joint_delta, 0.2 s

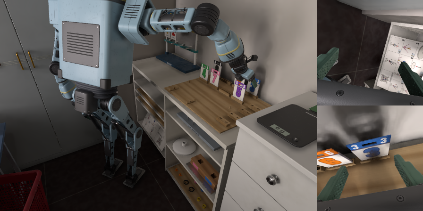R joints 65 107 -95 90 63 -8 51, 284 -773 889, 53 -35 -77, -56 -83 -1, 85. L joints 1 26 -49 45 -137 -22 -115, 132 297 441, 55 -22 -80, 66 -48 58, 110. Torso joints 475. Base. Camera -882 -819 1435, 74 39 -55, 45 -89 -3

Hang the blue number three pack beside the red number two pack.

R469472507456527530483500 L500500500500500500500500 B500500500
